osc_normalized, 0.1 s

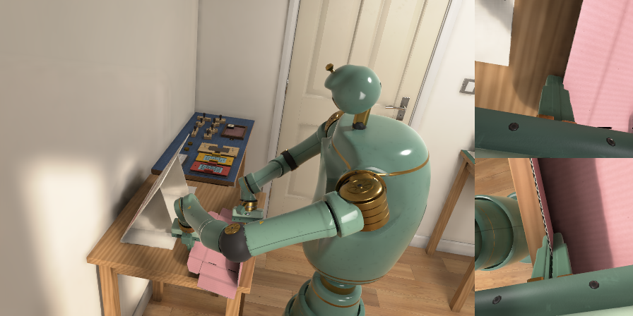R 341 -54 20, -8 38 -92, 100 0 -9, 1. L 526 45 36, 0 -25 -97, -100 0 0, 0. Base. Camera 291 999 910, 10 -88 -46, -98 -15 9

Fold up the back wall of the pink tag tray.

[0.007, 0.000, 0.003, -0.002, 0.105, 0.001, 0.99, -0.005, 0.001, 0.002, 0.000, 0.000, 0.000, 0.99, 0.000, 0.000, 0.000]
